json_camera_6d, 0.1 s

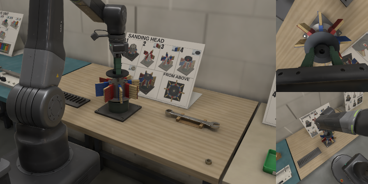R -85 -92 1174, -1 91 42, -23 -41 88, 39. Base. Camera 603, 1 -91 -42
{"arm": {"position": [-0.085, -0.092, 1.174], "rotation": [-0.973, 0.092, -0.213, -0.232, -0.409, 0.883], "gripper": 0.039}, "base": [0.000, 0.000, 0.000]}

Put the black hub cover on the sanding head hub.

{"arm": {"position": [-0.085, -0.090, 1.175], "rotation": [-0.973, 0.092, -0.212, -0.231, -0.410, 0.882], "gripper": 0.000}, "base": [0.000, 0.000, 0.000]}
